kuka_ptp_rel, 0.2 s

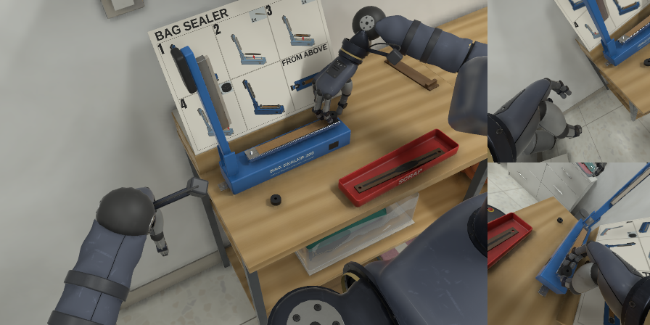R joints 75 33 -66 72 106 -83 -61, 581 -129 90, 0 0 -100, -13 99 0, 20, tips 15 30 123, 24 65 125, 6 66 125, -10 40 65, -22 39 59. L joints 91 96 -73 136 79 -75 42, 398 357 184, 0 0 -100, -100 0 0, 70, tips 15 -5 124, 24 -89 125, 7 -89 125, -10 -40 66, -21 -39 60. Torso joints 579. Base. Camera -74 310 810, 64 -19 -74, -41 -90 -12

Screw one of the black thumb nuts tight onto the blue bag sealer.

R: PTP_REL {A1 -0.64, A2 1.66, A3 0.14, A4 3.06, A5 -1.47, A6 3.14, A7 5.55}
R: GRIP(4.8)
R: SET_thumb({thumb_x -0.4, thumb_y -1.0, thumb_z 0.6})
R: SET_ring({ring_x 0.0, ring_y 0.0, ring_z -1.3})
R: SET_little({little_x 0.5, little_y 0.5, little_z -1.3})
L: PTP_REL {A1 0.03, A2 0.03, A3 0.03, A4 0.07, A5 0.02, A6 -0.04, A7 0.03}
L: GRIP(69.7)
